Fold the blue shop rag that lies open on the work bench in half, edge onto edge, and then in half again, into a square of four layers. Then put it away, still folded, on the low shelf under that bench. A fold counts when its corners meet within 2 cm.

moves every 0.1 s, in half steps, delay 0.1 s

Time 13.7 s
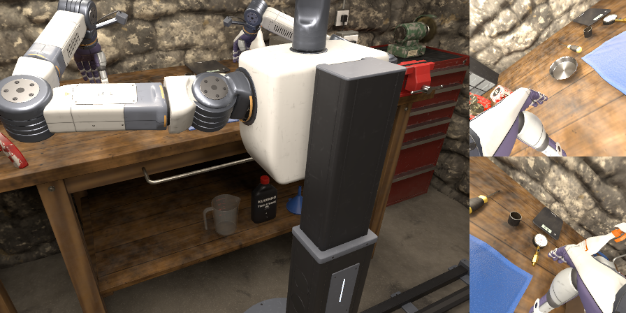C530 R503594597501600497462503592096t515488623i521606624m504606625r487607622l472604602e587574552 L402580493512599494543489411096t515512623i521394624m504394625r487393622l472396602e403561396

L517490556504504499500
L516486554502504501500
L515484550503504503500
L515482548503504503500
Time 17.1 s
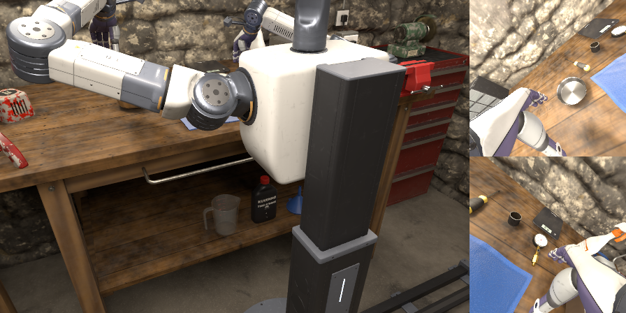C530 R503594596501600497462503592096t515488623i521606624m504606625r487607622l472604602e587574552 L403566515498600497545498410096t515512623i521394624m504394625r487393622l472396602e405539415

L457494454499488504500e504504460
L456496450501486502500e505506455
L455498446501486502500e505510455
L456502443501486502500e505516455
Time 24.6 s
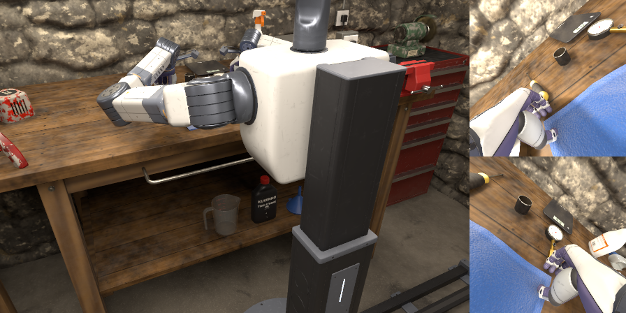C530 R498618598500600501462500592033t515523624i521570625m504570625r488571622l473573609e586586551 L433618571500600500538500407032t515476624i521430625m504429626r488429622l473427609e419588471

Lt500501500
L499508502499500498500
Rt500504500i500495500m500495500r500495500l500495500 Lt500496500i500505500m500506500r500505500l500505500
hold
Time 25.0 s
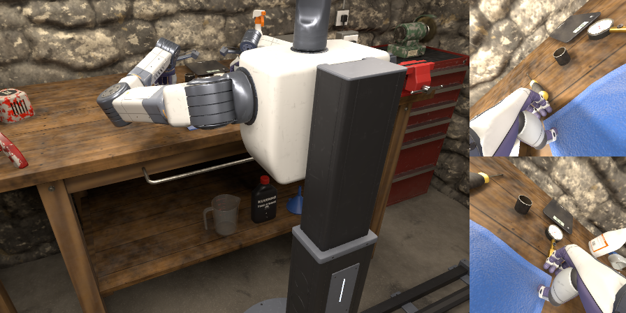C530 R499618598500600501462499593032t515523624i521570625m504570625r488571622l473573609e586586551 L433618571500600500538500407031t515476624i521430625m504429626r488429622l473427609e419588471

Rt500504500i500495500m500495500r500495500l500495500 L498508501i500505500m500506500r500505500l500505500
Rt500504500i500494500m500495500r500495500l500495500 Lt501496500i500505500m500506500r500505500l500505500
R499508504t500504500m500495500r500495500l500495500 Lt501496500i500505500m500506500r500505500l500505500
Rt500505500i500494500m500495500r500495500l500494500 L499510502t500495500i500506500m500506500r500505500l500506500
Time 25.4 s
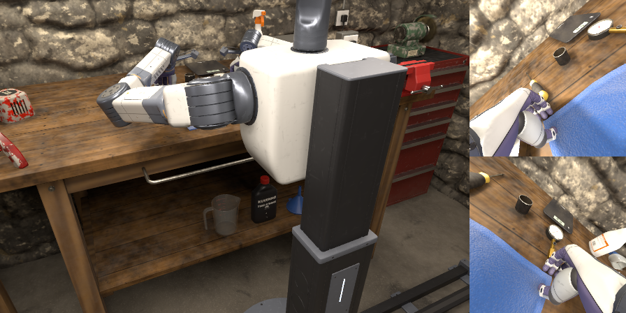C530 R499618598500600501462500592024t515526624i521564626m504565625r488565622l472567609e586586551 L434618571501600500538500407023t515474624i521436626m504436626r488435622l472433609e419589471

Rt500505500i500494500m500495500r500495500l500494500 Lt500495500i500506500m500506500r500505500l500506500
Rt500506500i500494500m500495500r500495500l500494500 Lt500494500i500506500m500506500r500505500l500506500
Rt500506500i500494500m500495500r500494500l500494500 Lt501494500i500506500m500506500r500505500l500506500
R499510504t500507500i500493500m500495500r500494500l500494500 Lt501493500i500506500m500506500r500505500l500506500
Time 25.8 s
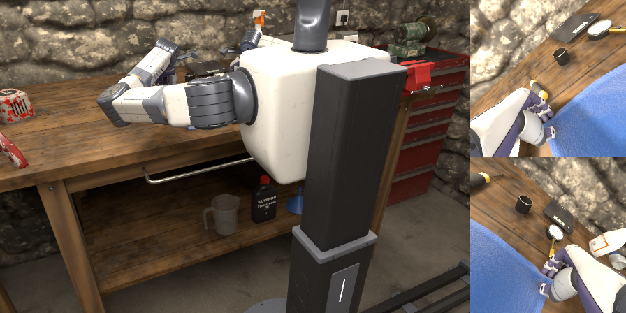C530 R499618598500600500462500592014t515529625i521557626m504558625r488558622l472559609e586586551 L434618571501600500538500407013t514471625i521443626m504444626r488442622l472441609e419589471

Rt500508499i500493499m500495500r500494500l500494500 Lt501492499i500506499m500506499r500505500l500506500
Rt501503499i500492498m500495500r500494500l500494500 L497510505t501497499i500507498m500506499r500506500l500506500
R499510504500500500500m500494500r500494500l501495500 Lt501493498i500504499m500502499r500507500l501505500
Rt501503499i500497499m500494499 Lt502485496i499506498m500503498
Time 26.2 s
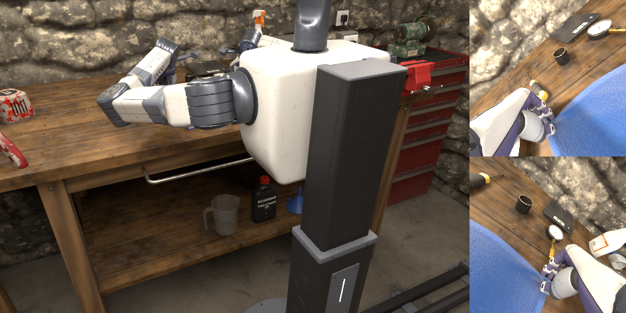C530 R498618598500600501462500592008t514530625i521552626m504553626r487551622l472552610e586586551 L434618571501600500538500407002t514467625i521449625m504450626r487448622l472448610e419589471

Rt501511498i499495498m500498498 Lt502477493i499509496m500504497
Rt502519495i499492497m500497497 Lt503477492i499510496m501505497
Rt503526492i498488495m501496497 Lt503478492i499511495m501506497
Rt504525492i498488495 L497510503
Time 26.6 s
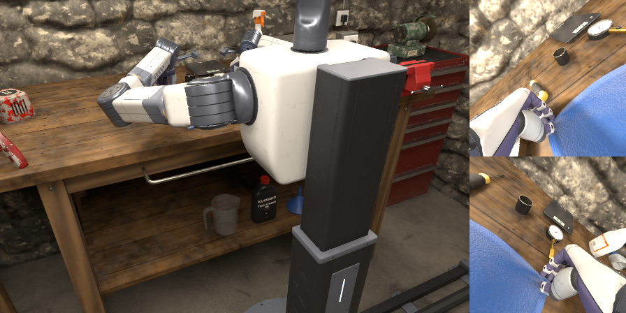C530 R498618598500600501462499592004t514531625i521550626m504550625r488547622l473549610e586586551 L434618571501600500538500407000t515464624i521449626m504451625r488453622l473451610e419589471

hold
Ri499488495m500495498
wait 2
R506488492t504523492 L504488491
R515466477502500499500 L510466475501498502500
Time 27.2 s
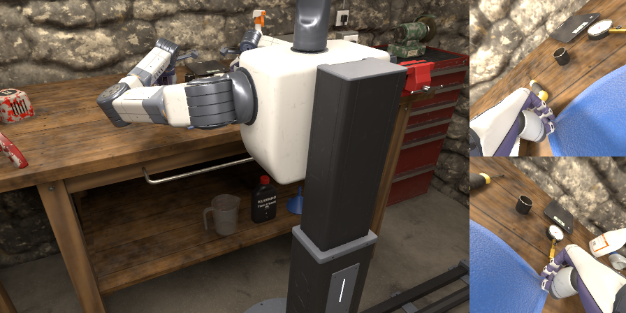C530 R498618597500600501462499592001t513534625i520550625m504550625r488547622l473549610e586587551 L434618571501600500538500407000t515464624i521449625m504451625r488453622l473451610e419589471

R523444461502500501500i500487495 L520446457
R529434445502500501500m501494497 L526436441502500501500
R535432429502500501500 L533432429504500501500
R539434421504500501500t503523492i496488495m500493497 L537434420504500501500
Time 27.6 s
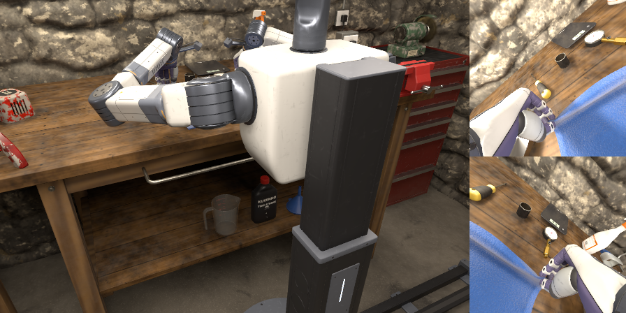C530 R503607588499600502462497592000t514535625i523548625m504550625r488547622l473549610e591584551 L438607561499600502538502408000t515464624i521449625m504451625r488453622l473451610e415586467

R541444414m500493497e539478500 L539444413502500501500
R546456409502500501500i497488495e539480498 L542456408503500503500e475482461
R548474402504500501500i501487495e540490495 L546474401e477488459
R552492399504500501500e538500494 L549492396502500501500e477496452
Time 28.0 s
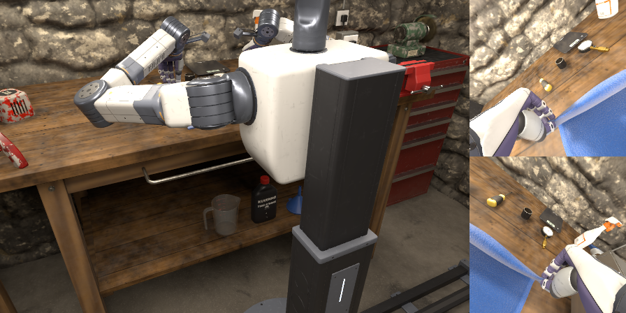C530 R512596570497600506462494592000t512535625i517549625m504550626r488547622l473549610e599580551 L446596543497600506539506408000t515464624i521449626m504451625r488453622l473451610e410583459

R550514400502500501500e539506492 L547514396502500501500
R547530405502500501500e539494492 L545530403502500501500
R539538421502500499500t504523491e533494493 L537538420502500501500
R530538442 L528538441
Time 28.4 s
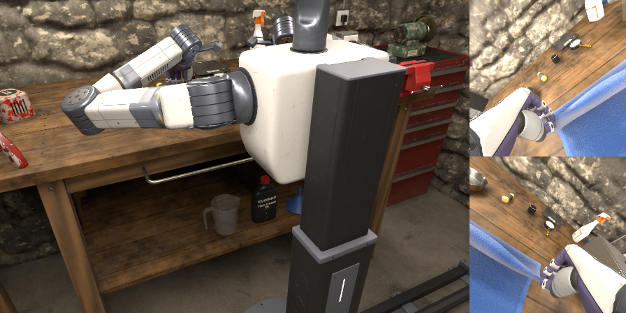C530 R522599550496599509462490592000t513535625i519549625m504550626r488547622l473549610e608580549 L456599523496600509539510408000t515464624i521449626m504451625r488453622l473451610e406584449

R516526469499500498500 L514524467
hold
hold
L499502502
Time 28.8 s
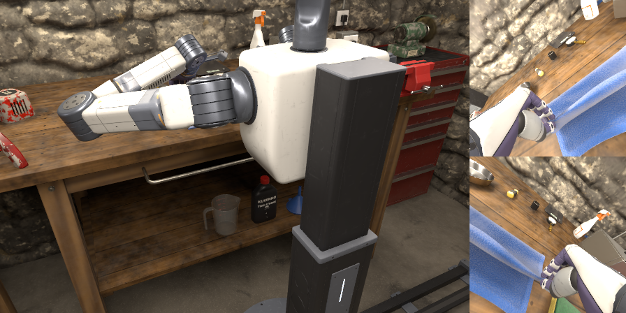C530 R525603544496599510462490592000t513535625i519549625m504550626r488547622l473549610e610581548 L459603517496599509539510408000t515464624i521449626m504451625r488453622l473451610e405586445

hold
hold
hold
R499502490504500501500e501494504 L495502497504502501500
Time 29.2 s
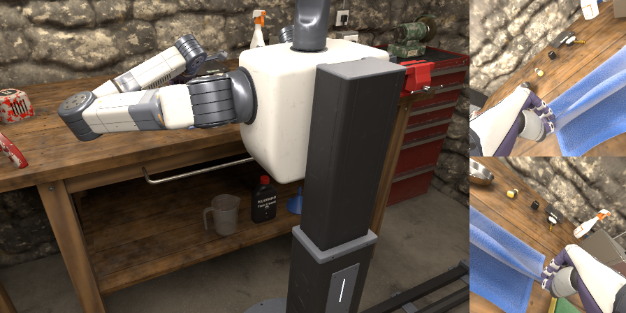C530 R525603544496599510462490592000t513535625i519549625m504550626r488547622l473549610e610581548 L459603517496599509539510408000t515464624i521449626m504451625r488453622l473451610e405586445

R498504478507498502500e495486503 L492504492507502504500
R499512473e499486504 L493512488509502504500
R502520477498500499500e499496502 L498522486507500502500
R506534482491502496500 L502536485500500500500
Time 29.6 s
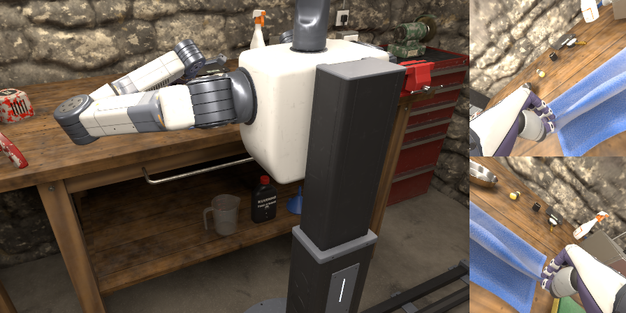C530 R525605540495599512461487591000t513535625i519549625m504550626r488547622l473549610e609579549 L457605515494599514537515409000t515463624i521449626m504451625r488453622l473451610e404587441

R507542486488500495500 L505542486493500498500
R507544488488500495500 L505542486489500497500
R506538490491500496500r500501500 L505538488491500496500m500506497
R504524493t504515495i501495498m500500499r499506500l499505500 L502524493495500497500t501487495i499505498m500500499r499494500l499495500
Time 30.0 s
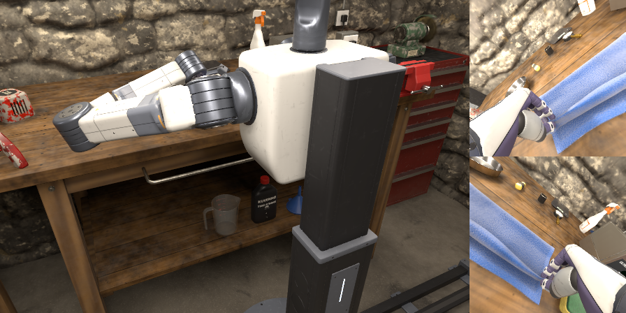C530 R526613537498600505462495592000t513535625i519549625m504550626r488547622l473549610e610582548 L459613512496599510538510408000t515463624i521449626m504451625r488453622l473451610e404590438

Rt503500498i502509501m500511500r499515500l498515501 L499510496498500499500t500501499i500490501m500489500r499485501l498485501
Rt502490499i502519500m500521501r499521500l499524501 Lt500511500i499488499m500482500r500481501l499476501
Rt501487500i501518500m500517500r500516500l500517500 Lt500514500i499482500m500484500r500483500l500483500
Ri500514499r501509500l501507499 L501498502t500513501i500487499m500489500r501490499l501493499
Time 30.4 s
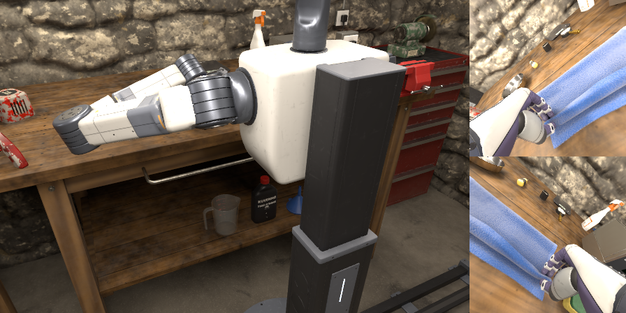C530 R526615536499600504462496592017t515531624i521561626m504564626r486564622l471567611e610584548 L459615512496600508538509408014t515468624i521440625m504438625r487437623l471433611e404591437

Rt500496501i500505500r501504500l501502499 Lt500505500i500493500l501498499
Rt500499500 Li500499500m500498500
R499500498498500499500 L501500498t500499500
R503498489491500496500 L505498488491500496500
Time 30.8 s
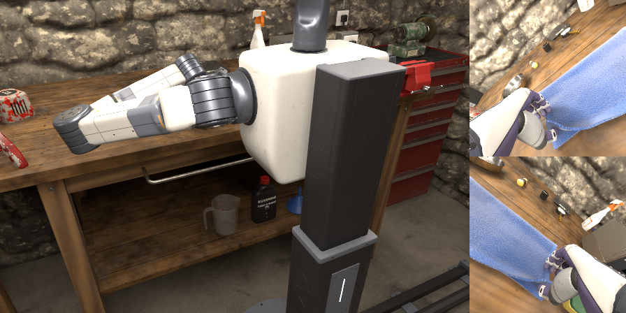C530 R526615536499600503462496592031t515524624i521570625m504570625r487570622l472572610e610584548 L459615512497600508538509408031t515476624i521430625m504430625r488430622l472428610e404591437

R509496479483498492500e501478504 L509496479481502493500
R512494468479494491500e505464505 L513494470477506492500
R515492463477488490500e509472502 L515494463477512492500
R516484467477482490500e510480497 L511484464477518492500
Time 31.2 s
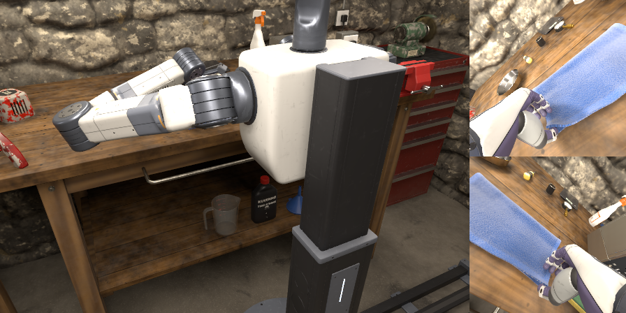C530 R528614531504600492459509591031t515524624i521570626m504570625r487570622l472572610e610580548 L461615506501600495535495406030t515476624i521430625m504430625r488430622l472428610e404589438

R515474477478478489500 L507472471478522494500
R510462491485476491500 L500462485484524496500
R503456503490474494500t500499500m500501500r500501500l500501500 L495456497491526496500t500501500i500499500m500499500r500499500l500499500
R488454516498470499500 L490456503496530499500
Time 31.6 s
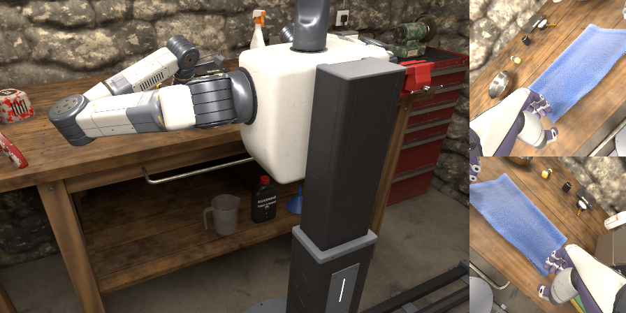C530 R531608526513597480446524581031t515524624i521570626m504570625r487570622l472572610e613576548 L462608501503598482519482404030t515476624i521430625m504430625r488430622l472428610e403585438

R471452524501466502500 L488460501500534500500
R453458533505464505500 L484468500504538501500
R442466540508464506500 L484476500508538500500
R435472544509464510500 L482482501510536497500
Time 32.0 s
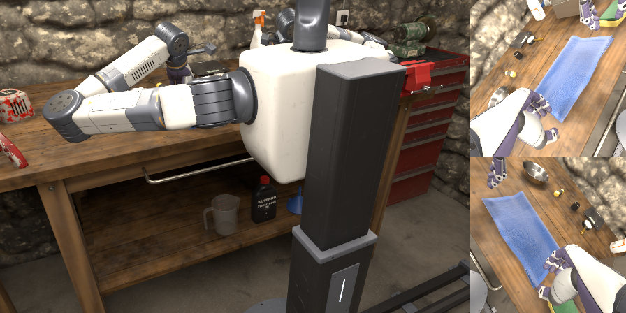C530 R524599532516598485428522566032t515523624i521570626m504571625r487571622l472573610e611572549 L459600501498598482494482402032t515477624i521429625m504429625r488429622l472427610e402582435

R431476543507464512500 L482484501512536497500
R427482538507464511500 L484486500514536496500
R425486530506464509500 L486490502514534496500
R421488521504464507500 L484494502511534495500
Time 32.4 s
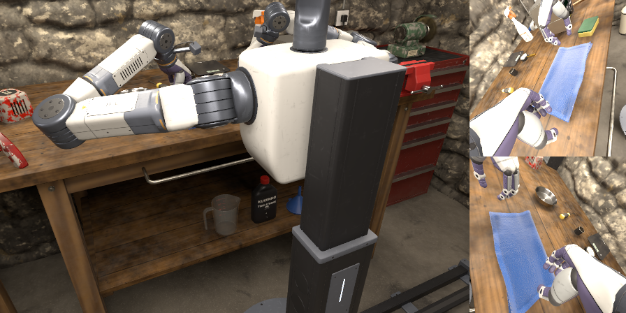C530 R510594541512599494412513545032t515523624i521570626m504571625r487571622l472573610e603572551 L456597502497600492469491405032t515477624i521429625m504429625r488429622l472427610e401581427

R421492513502464506500 L486496502511536495500
R417496506501462504500e435498505 L488498503511536495500
R415500498501462504500 L490500503511536493500
R415502492501462502500 L493504504509536494500e500502485
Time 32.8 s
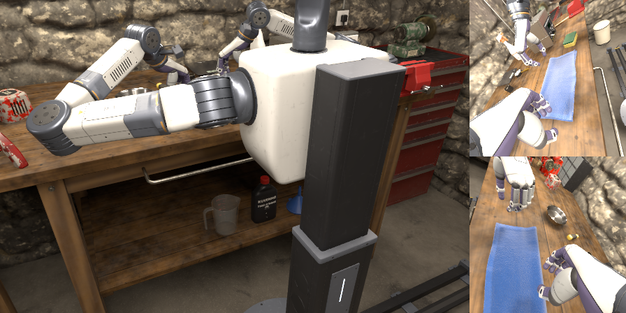C530 R492593544510599498403510520032t515523624i521570626m504571625r487571622l472573610e589572552 L453597503499600500445499416032t515477624i521429625m504429625r488429622l472427610e401582420

R413504486500464500500 L493508506509536494500e502504491
R413506484501464498500 L495510505509536494500
R412510482501462498500 L497512505508538492500
R411514478501462498500 L500514506506536492500
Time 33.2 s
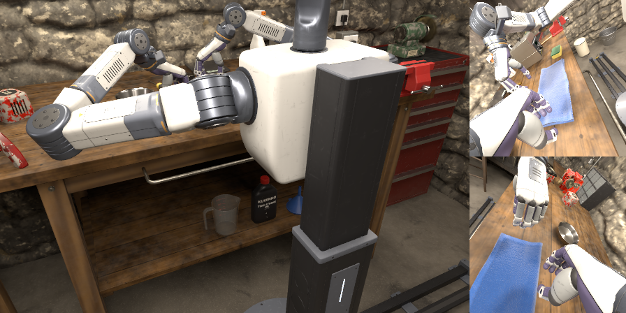C530 R474594541511599501401511493032t515523624i521570626m504571625r487571622l472573610e571572551 L452598504505600505425507434032t515477624i521429625m504429625r488429622l472427610e401584419

R412520474501464498500 L500516508506536492500
R422528471501468498500 L498514507504532493500
R435534472499474498500 L499512504502528493500
R452530476500482500500 L501508504503520495500
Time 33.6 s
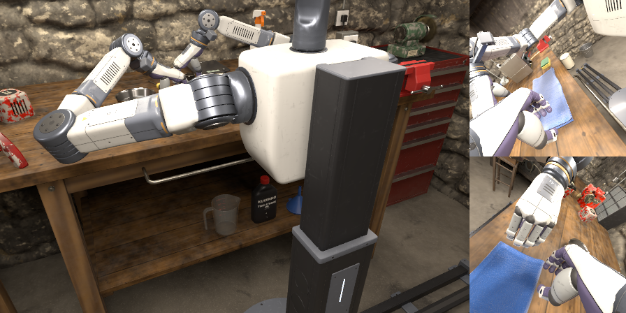C530 R457599535513599504406514469032t515523624i521570626m504571625r487571622l472573610e552572545 L452601505512599506412514454032t515477624i521429625m504429625r488429622l472427610e402588422

R468524482502488499500e473496484 L501506504503514497500
R485512490e486488493 L501502502502508499500
hold
hold
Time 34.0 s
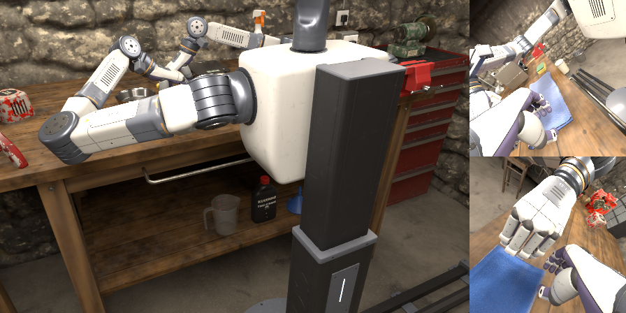C530 R451603532513599506409515462032t515523624i521570626m504571625r487571622l472573610e544572541 L453602506515599507409517463032t515477624i521429625m504429625r488429622l472427610e402590425

hold
R500506500 L502506499
R494528491 L513528503
R488552485 L525552508498498499500
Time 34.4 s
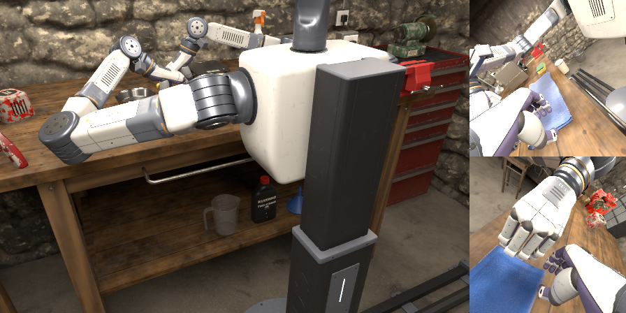C530 R451603532513599506408514462032t515523624i521570626m504571625r487571622l472573610e544572541 L453603506515599507409516463032t515477624i521429625m504429625r488429622l472427610e403591425

R485558481 L527558509
R488554485498500501500 L525552508
R494540491 L516540504
R499530496 L506530500
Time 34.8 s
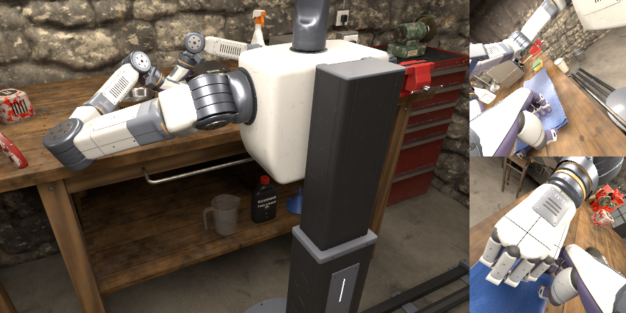C530 R448615529513599505409514462032t515523624i521570626m504571625r487571622l472573610e543578540 L458614507516599506409517462032t515477624i521429625m504429625r488429622l472427610e404595425

R502518499 L502518499
R502510499 L502510499
R500506500i500501500 L501506502
R500508500t500505500i500495500m500495500r500494500l500496500 L501506502t500495500i500505500m500505500r500505500l500504500
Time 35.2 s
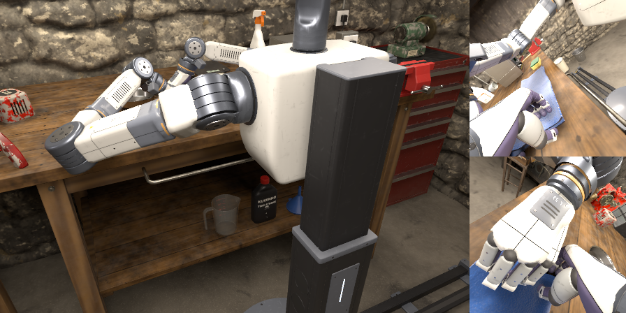C530 R448618528513599505408514462032t515523624i521569625m504570625r487571622l472573610e543581539 L459618507515599506409517462032t515477624i521429625m504430625r488429622l472427610e404597424

L500506500
Rm500495500r500494500l500495500 Li500505500m500505500r500505500l500505500
Rt500504500i500495500m500494500r500494500l500495500 Lt500496500i500506500m500505500r500505500l500505500
Rt500504500i500495500m500495500r500494500l500494500 L501506502t500496500i500506500m500505500r500505500l500506500
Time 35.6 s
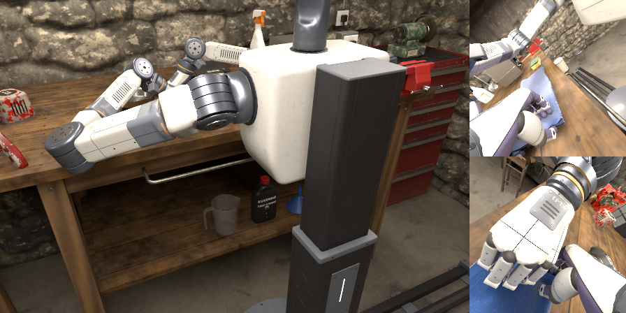C530 R448618528512599505408513462024t515527624i521566625m504565625r487565622l472568610e543581539 L459618507515599506409516462023t515473624i521434626m504434625r488435622l472432610e404597424

R503506503t500504500i500495500m500494500r500494500l500494500 Lt500496500i500506500m500505500r500505500l500506500
Rt500505500i500494500m500494500r500494499l500494500 Lt500496500i500507500m500505500r500505500l500506500
Rt500505500i500494500m500494500r500494499l500494500 Lt500495500i500507500m500505500r500505500l500506500
R501508502t500506500i500494500m500494500r500494500l500494500 Lt500495500i500508499m500506500r500505500l500506500
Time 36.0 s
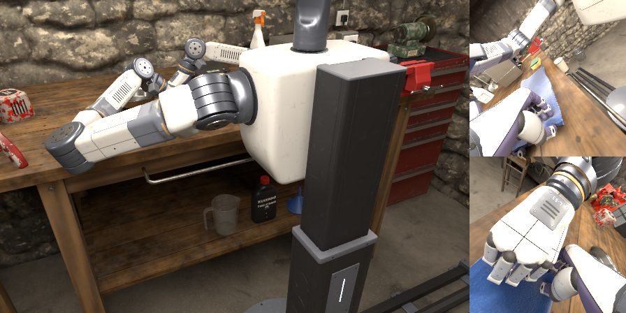C530 R448618528512599505408513462014t515530625i521560626m504558626r487557622l472560610e543581539 L459618507515599506409516462014t515470625i521441626m504440626r488441622l472440610e404597424

Rt500507500i500493500m500494500r500495500l501493499 Lt500495500i500508499m500506500r500506500l500506499
Rt500505499i500493499m500494499r500495500l501493499 L498508501t500494500i500508499m500506500r500506500l501506499
R499506502t500502499i500492499m500493499r500494500l500494500 Lt500493499i500508498m500506499r500506500l501506500
Rt500505499i500495499m500498499l500496500 Lt500492499i500507498m500507499r500506499
